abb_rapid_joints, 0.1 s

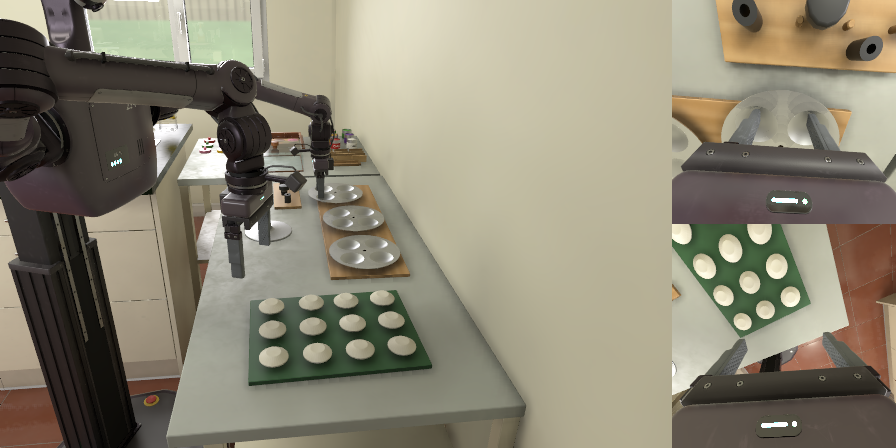R joints 126 35 -118 105 -77 27 156, 473 -159 1073, 0 0 -100, 0 -100 0, 110. L joints 102 80 -126 62 -69 12 -87, 382 651 882, 0 0 -100, -33 95 0, 67. Torso joints 755. Base. Camera 778 -845 1474, -20 88 -42, 97 23 1
T_ROB_R: MoveAbsJ [126.2,34.8,-118.2,104.9,-76.7,26.5,156.0], vmax, fine, tool0;
T_ROB_R: g_MoveTo 110.0;
T_ROB_L: MoveAbsJ [102.3,80.3,-125.8,62.3,-69.4,12.4,-87.2], vmax, fine, tool0;
T_ROB_L: g_MoveTo 67.0;
Set_torso [755.4];
Set_base [0.0,0.0,0.0];

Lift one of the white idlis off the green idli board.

T_ROB_R: MoveAbsJ [126.2,34.8,-118.2,105.0,-76.7,26.5,156.0], vmax, fine, tool0;
T_ROB_L: MoveAbsJ [103.7,80.3,-125.2,61.8,-71.5,12.0,-88.2], vmax, fine, tool0;
Set_base [-0.1,0.0,0.0];
